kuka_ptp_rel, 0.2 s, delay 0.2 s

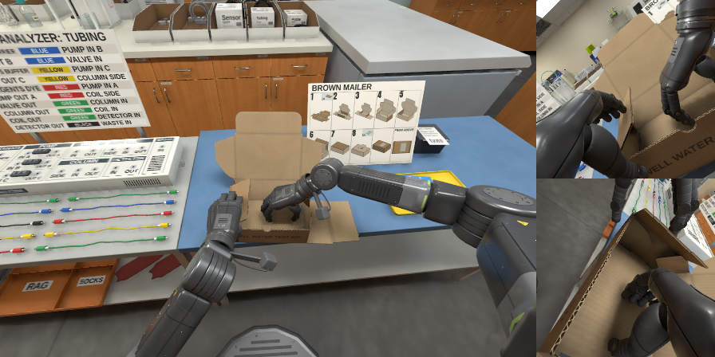R joints 67 37 -87 91 93 -47 -40, 446 -63 817, 1 1 -100, 10 99 2, 59, tips 13 7 123, 21 81 125, 4 81 125, -12 83 122, -27 86 109. L joints 2 12 -40 131 -30 -70 37, 403 62 894, 48 -3 -88, -87 6 -48, 84, tips 15 3 125, 21 -96 125, 4 -96 126, -13 -96 121, -28 -97 106. Torso joints 308. Base. Head -3 46. Camera 83 -4 1399, 67 -3 -74, -5 -100 0

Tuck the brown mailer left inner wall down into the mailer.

R: GRIP(56.2)
L: PTP_REL {A1 -0.06, A2 0.39, A3 0.36, A4 0.00, A5 0.41, A6 0.30, A7 0.05}
L: GRIP(83.2)
